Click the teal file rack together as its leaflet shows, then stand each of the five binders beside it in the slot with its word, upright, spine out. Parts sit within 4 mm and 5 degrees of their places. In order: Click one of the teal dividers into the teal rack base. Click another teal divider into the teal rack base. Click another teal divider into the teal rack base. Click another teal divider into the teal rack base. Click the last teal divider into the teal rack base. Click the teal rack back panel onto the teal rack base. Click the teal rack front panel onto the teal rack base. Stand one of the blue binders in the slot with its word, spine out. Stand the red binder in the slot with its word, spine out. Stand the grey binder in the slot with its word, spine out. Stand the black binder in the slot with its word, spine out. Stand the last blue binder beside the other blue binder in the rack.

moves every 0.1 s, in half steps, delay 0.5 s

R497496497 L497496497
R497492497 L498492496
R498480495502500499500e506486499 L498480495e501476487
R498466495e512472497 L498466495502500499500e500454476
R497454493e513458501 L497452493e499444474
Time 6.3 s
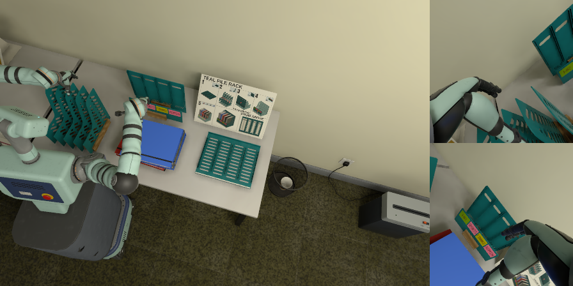C564 R433789427500600500511500599081t513490603i518589604m503589605e431754331 L345787460500600500488500401081t513510603i518411604m503410605e268748436

R497448493e514456502 L497448493e502446475
R498446496e512456503 L497448497e502448479
R498454501e512458503 L496456502e502456484
R496460502e512460503 L496460502e502460486
R497460499e512462501 L497460499e503460488
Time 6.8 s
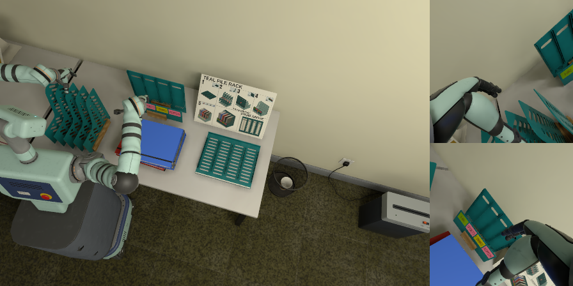C564 R433783427500600501511499599081t513490603i518589604m503589605e432751330 L346782459500600501488501401081t513510603i518411604m503410605e268742433

R497460499e512462501 L497462499e502462490
R497460497e510462502 L497460497e502462490
R497460497e510464502 L497460497e504462489
R497460499e511464504 L497462499e505462491
R498460501e511462504 L498462501e505462491
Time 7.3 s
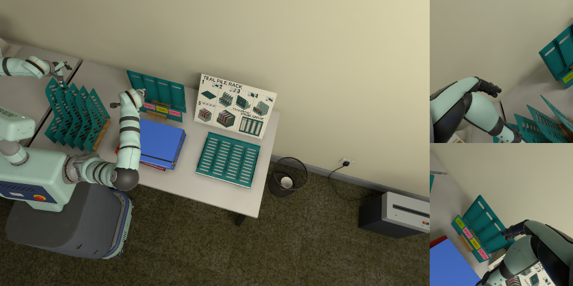C564 R433769427500600500511500599081t513490603i518589604m503589605e435736330 L345768459500600500488500401081t513510603i518411604m503410605e268726426

R498460501e511462504 L498460501e505462491
R498460501e511464506 L498460501e503462492
R497462499e511464504 L497464499e504462494
R497472499500500500500e511464504 L497474499e503466497
R498486501e507478506 L496486502e504480498
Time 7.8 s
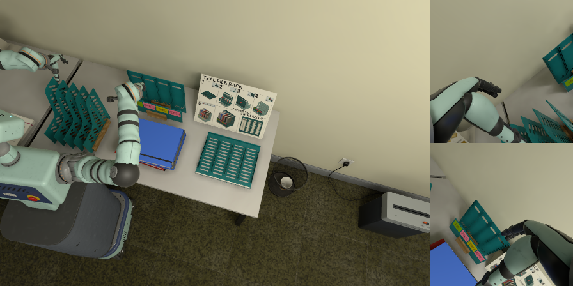C564 R433760427500600500511500599081t513490603i518589604m503589605e437728330 L345759459500600500488500401081t513510603i518411604m503410605e269717423

L496496502
L497500499498500501500
L497494499
hold
hold
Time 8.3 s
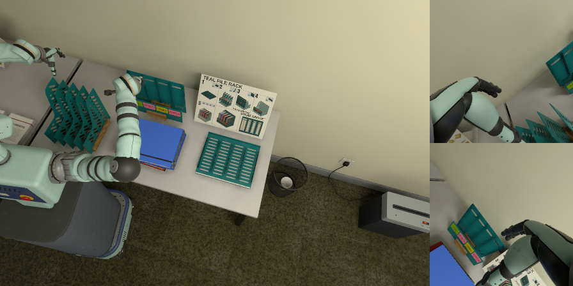C564 R433751427500600500511500599081t513490603i518589604m503589605e440716331 L346750460500600501488501401081t513510603i518411604m503410605e269705421

R499514498t500505501i500495501m500494500
R505538502t500511501i500489501m500489500
R510568507t500511501i500488501m500488500
R512590508t500512500i500489500m500488500
R513600510t500511500i500489500m500488500
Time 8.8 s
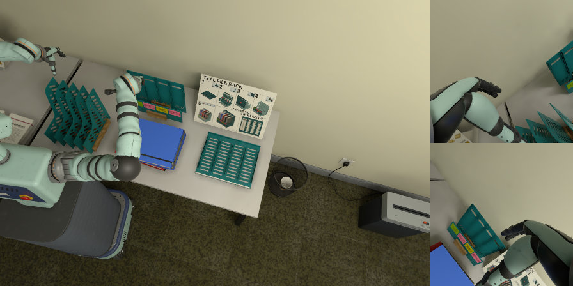C564 R433752428500600500511500599081t513490603i518589604m503589605e440717331 L346750460500600500488499401081t513510603i518411604m503410605e269706421

R513596510t500511500i500489500m500488500
R510576507t500512500i500489500m500488500
R503550503t500511500m500493500
R500522500t500505500i500494500m500495500
Rt500503500m500496500
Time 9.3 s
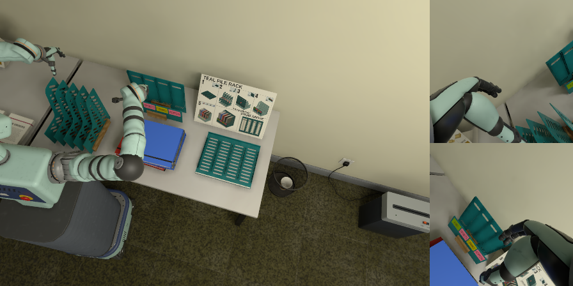C564 R437773430500600500511500599054t513505605i518572606m503573605e443720334 L346750460500600500488500401081t513510603i518411604m503410605e269706421

Rt500503499i500496499m500498499
Rt501515496i500489497m500495498
Rt500504499i500497499m500499499
Rt501510498i500494499m500496500
Rt499493502i500506502m500502502
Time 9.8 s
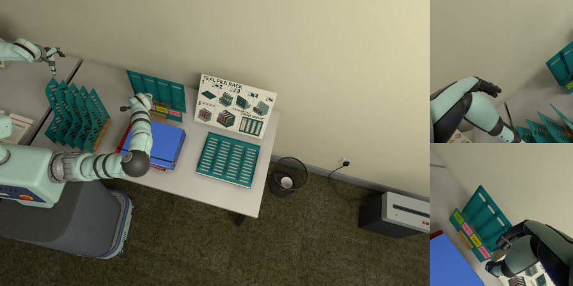C564 R438786431500600500511500599030t513518605i518560606m503560605e446723337 L346750460500600500488500401081t513510603i518411604m503410605e269705421

R497492497m500502501
hold
Ri500502500
hold
hold
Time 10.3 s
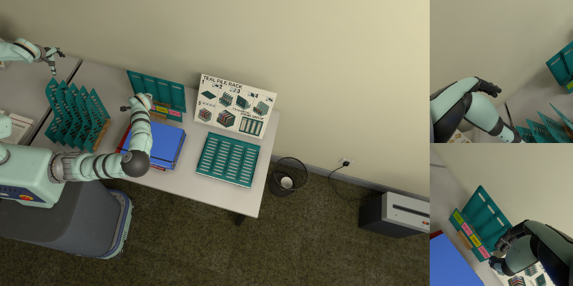C564 R438785431500600500511500599015t513527603i518553604m504557605e446723337 L346750460500600500488500401081t513510603i518411604m503410605e269706421

hold
L497500503500502496500
L495502518501504488500
L492506536503506481500
L489508553504510474500
L482510567508512468500
L469512582513512461500
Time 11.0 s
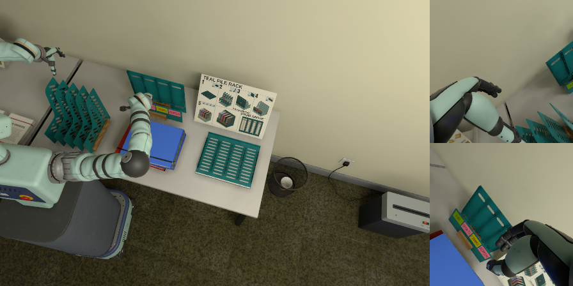C564 R438785431500600500511500599027t512520605i518559605m503559605e446723337 L346750460500600500488500401081t513510603i518411604m503410605e269706421

L452512594521514458500
L429514602530514460500
L405516602538512463500e396600507
L378520594548512470500e388606491
Re503502501 L353526579557512481500e386604470
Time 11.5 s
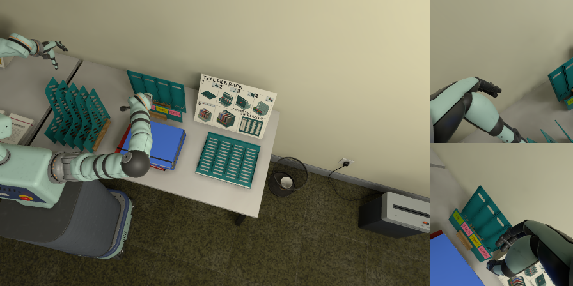C564 R438785431500600500511500599027t512520605i518559605m503559605e446723337 L344753475523597503480508402081t513510603i518411604m503410605e255719429

L339534552565512493500e387594448
L330544521567514507500
L329556489565516523500
L336566462559520539500
L351576437551524551500e427518401
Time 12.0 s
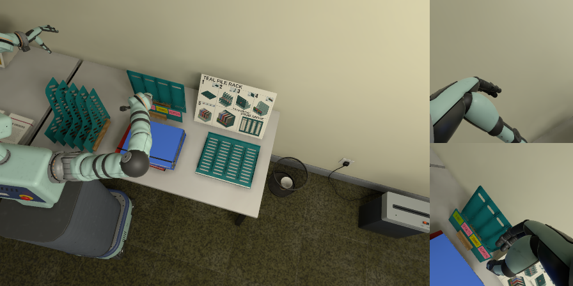C564 R438785431500600500511500599027t512520605i518559605m503559605e446723337 L320758503553580529476547415081t513510603i518411604m503410605e226744428

Re503506501 L370584416540530561500e442502403
Re505504502 L391590402528538567500e456482410
L404588394516542565500e469466422
L417584393504542562500e480464436
L428576397495540557500e490458448
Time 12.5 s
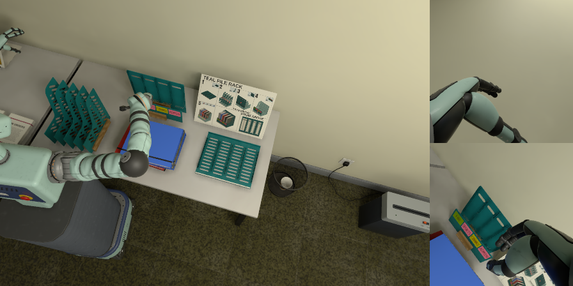C564 R438785431500600500511500599027t512520605i518559605m503559605e446723337 L275772504547562562451577460081t513510603i518411604m503410605e200758404

R501498497 L437562408489536549500e496460462
L445548422487530541500e499470474
L457532438490524531500
L472518458491516519500
L488506477493508510500
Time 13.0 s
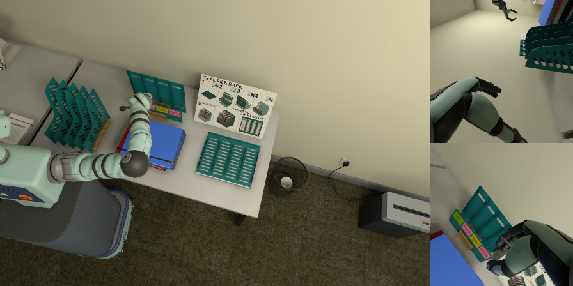C564 R438785431500600500511500599027t512520605i518559605m503559605e446723337 L247796477530573562408539499081t513510603i518411604m503410605e192750384

hold
hold
hold
hold
hold
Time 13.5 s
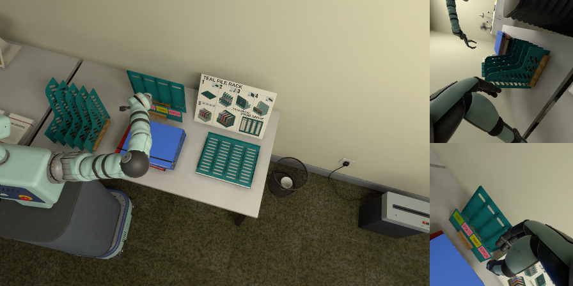C564 R438785431500600500511500599027t512520605i518559605m503559605e446723337 L235807460519584550402512518081t513510603i518411604m503410605e192744379

L500494496
hold
hold
L501496497
E512504
E535513
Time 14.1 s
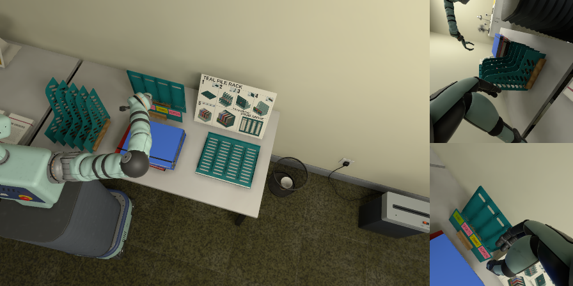C564 R438785431500600500511500599027t512520605i518559605m503559605e446723337 L235807460519585549402511519081t513510603i518411604m503410605e192744379

E559521
E567524
E553518
hold
hold
hold
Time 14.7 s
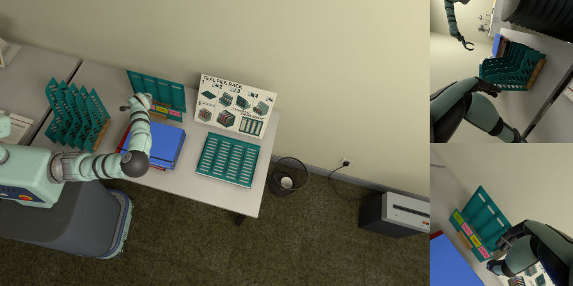C564 R438785431500600500511500599027t512520605i518559605m503559605e446723337 L235807460519585549402511519081t513510603i518411604m503410605e193743379

hold
hold
hold
hold
B499497499
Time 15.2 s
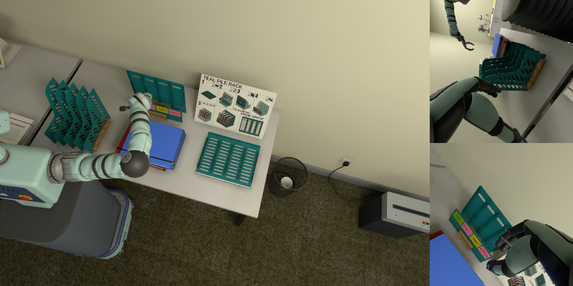C564 R438785431500600500511500599027t512520605i518559605m503559605e446723337 L235807460519585549402511519081t513510603i518411604m503410605e193743379

B498490498
R504498496500500500500 B495481496
B493471494
B491463492
B489456490
B487449489
B486444488
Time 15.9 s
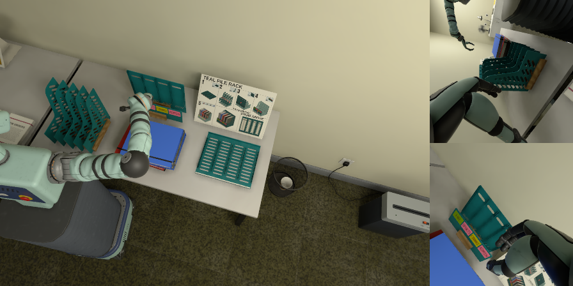C564 R440784430501600500512500599027t512520605i518559605m503559605e450723334 L237808459520585549403512519081t513510603i518411604m503410605e197743378

B485440486
B484437486
B484435486
B484435485
B484436486
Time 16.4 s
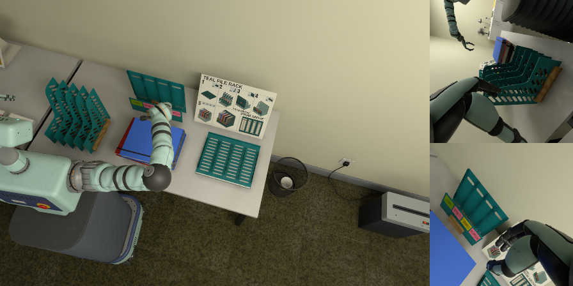C564 R467785416501600500515500599027t512520605i518559605m503559605e474723320 L265807453521585548403511523081t513510603i518411604m503410605e223743373

B484438487
B485442487
B487447488
B488453490
B490460491
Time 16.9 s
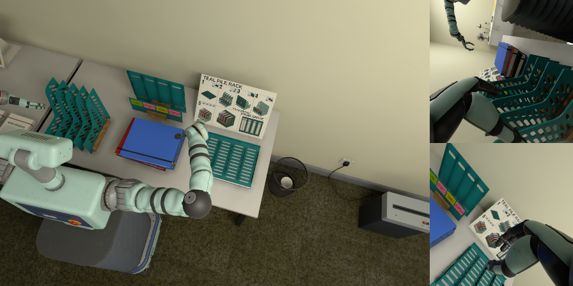C564 R505785395500600500521500598027t512520605i518559605m503559605e507723298 L305807443524585547405511528081t513510603i518411604m503410605e259743365

B492468493
B495477495
B497486497
hold
hold
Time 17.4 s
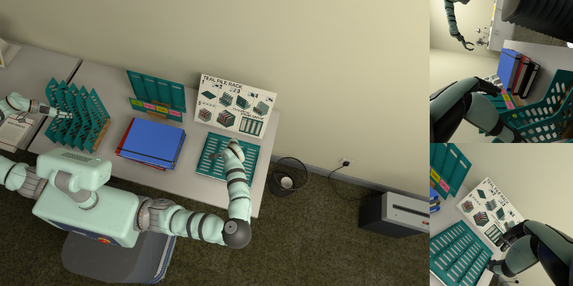C564 R536785375500600500525500597027t512520605i518559605m503559605e532723280 L338807432525585546406511532081t513510603i518411604m503410605e286743357

hold
hold
hold
hold
hold
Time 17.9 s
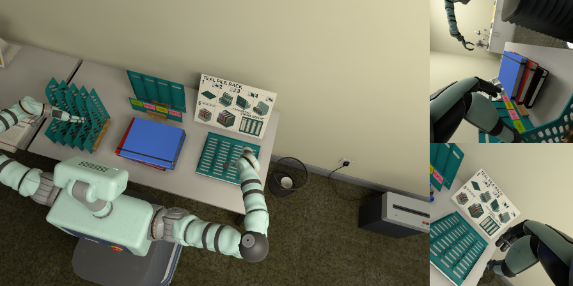C564 R544785369500600500526500596027t512520605i518559605m503559605e538723275 L348807428526585546406511534081t513510603i518411604m503410605e293743355

hold
hold
L506512507t500497501i500503501m500503500
L517530516500502500500t500492501i500509501m500509500
L524554529t500488501i500511501m500512500
